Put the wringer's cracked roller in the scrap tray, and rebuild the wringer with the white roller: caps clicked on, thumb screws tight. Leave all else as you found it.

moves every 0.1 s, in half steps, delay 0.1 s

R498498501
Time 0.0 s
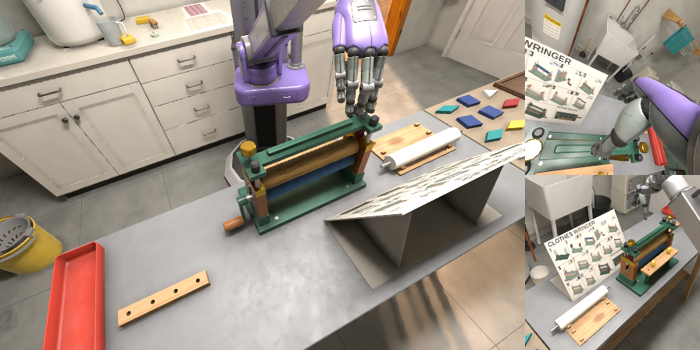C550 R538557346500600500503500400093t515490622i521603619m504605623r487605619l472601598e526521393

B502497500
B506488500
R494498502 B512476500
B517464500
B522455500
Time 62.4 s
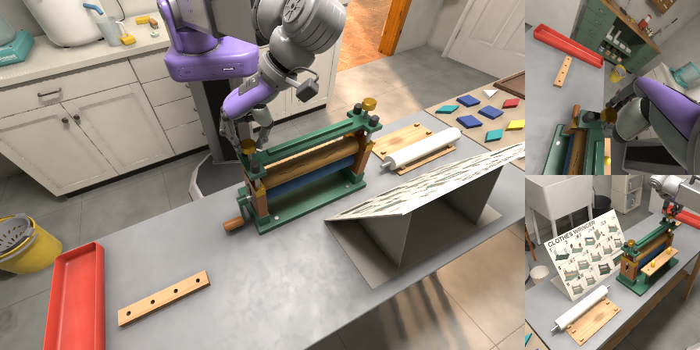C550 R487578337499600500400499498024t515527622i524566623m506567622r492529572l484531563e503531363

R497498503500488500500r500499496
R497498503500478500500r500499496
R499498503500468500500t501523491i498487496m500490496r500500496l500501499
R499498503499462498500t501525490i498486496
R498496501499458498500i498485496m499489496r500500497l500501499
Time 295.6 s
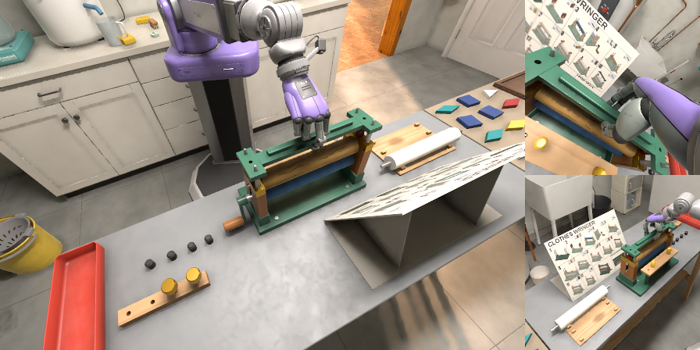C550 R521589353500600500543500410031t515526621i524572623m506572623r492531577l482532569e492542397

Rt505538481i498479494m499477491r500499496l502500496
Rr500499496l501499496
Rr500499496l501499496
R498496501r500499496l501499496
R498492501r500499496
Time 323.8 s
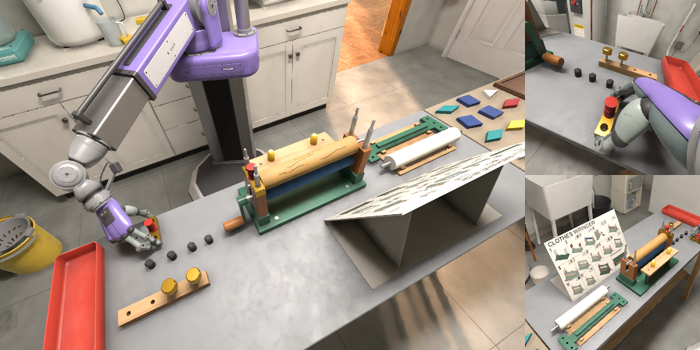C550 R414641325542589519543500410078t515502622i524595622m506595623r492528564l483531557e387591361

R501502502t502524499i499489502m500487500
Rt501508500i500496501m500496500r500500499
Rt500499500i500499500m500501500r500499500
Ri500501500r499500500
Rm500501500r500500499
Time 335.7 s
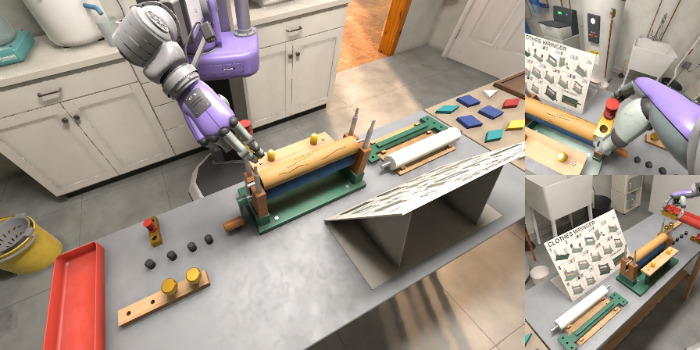C550 R487574336542588520543500409078t516499622i523593622m506593623r492528565l484531557e447535375

R430486501
R411498502
R401502504
R401502504
R405508502
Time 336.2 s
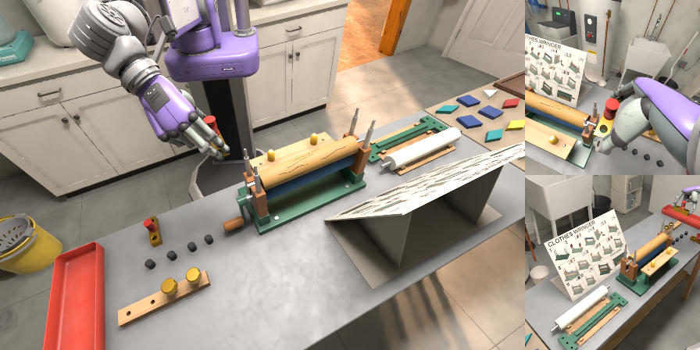C550 R469571336543588520542500409078t516499622i523593622m506593623r492528565l484531557e433533375

R413518501500500500500
R434540502
R457560506
R476574509t502532497i500480501
R482578509
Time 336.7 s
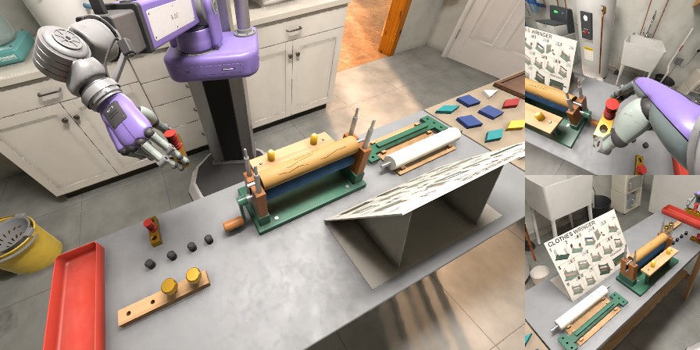C550 R450580337543588520542500409078t516499622i523593622m506593623r492528565l484531557e417541375

R486582508
R487584505
R486578503
R484576502
R486572503
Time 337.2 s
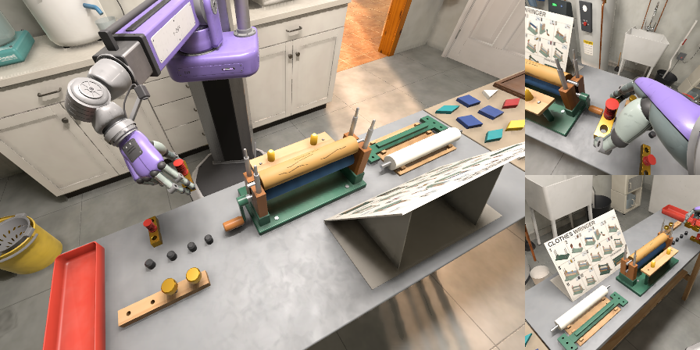C550 R446602338543588520543500409078t515500622i524593622m507593623r492528565l484531557e414558376

R489570504
R493560503
R494552502
R497546503
R497544503
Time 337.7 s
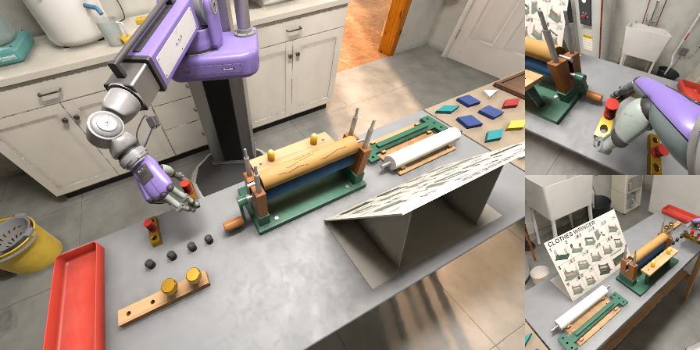C550 R444620338543588520542500409078t515500622i524593622m507593623r492528565l484531557e412573376

R500544504
R500544504
R500544504t504531497i498480501m499488499
R499542503
R498534501
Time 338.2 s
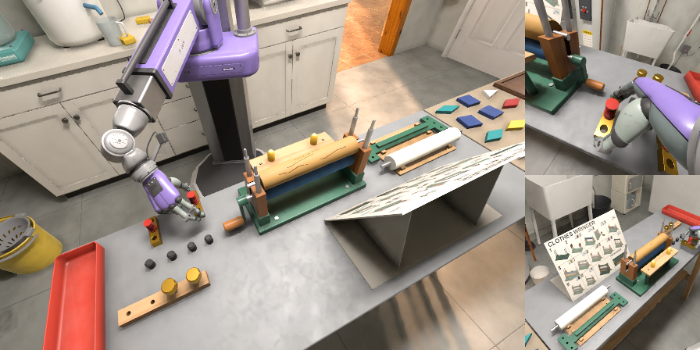C550 R444632339543588520542500409078t515500622i524593622m506593623r492528565l484531557e412583376

R500524500
R501512502
hold
Rt501531498
hold
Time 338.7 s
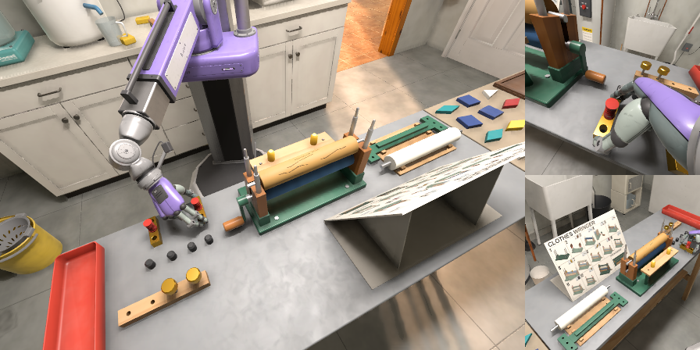C550 R444639339543588520542500409078t517500622i523593622m506593623r492528565l484531557e413588376

R498496501
R498498501
R498502501
R500504500
R500504500
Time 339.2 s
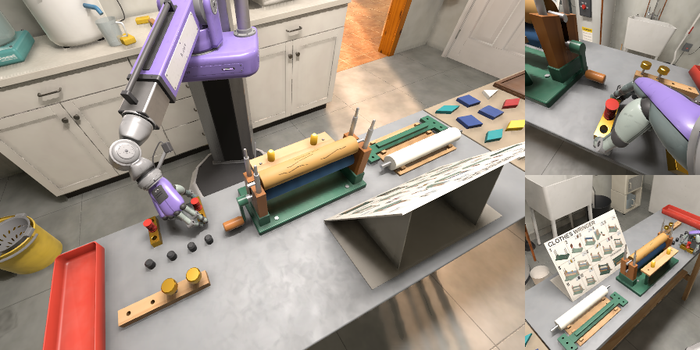C550 R444639339543588520542500409078t515499622i523592622m506593623r492528565l484531557e413589376

R500504500
R498504501
hold
R498498501
hold
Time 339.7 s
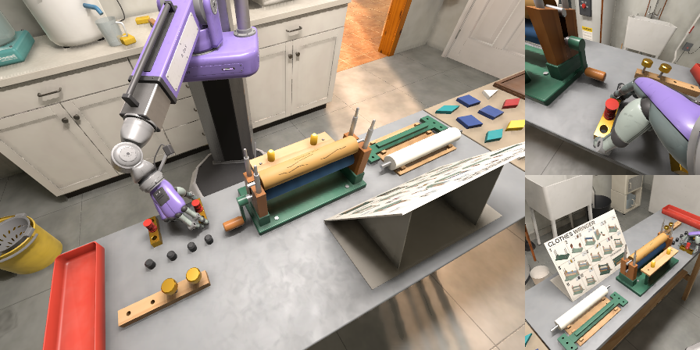C550 R444641339543588520542500409080t515498622i523593622m506593623r492529565l483531556e413590376

hold
Rt501516500i500490501m500495500r500500499
Rt499500500i500501500m500501500r500501500l499500500
R498498501t500499500r499500500l499500500
Rr500500499l501500500
Rt500499500i499500500m500501500r500499500l501500500
Ri500501500
Rt500496500i500504499m500505500r500500501l500500501
Rt500494500i500508498m500508500r500502505l500500505
Ri500509497m500509500r500501506l500499507
Ri500505498r500500505l499501509
Rr500500505l499501505
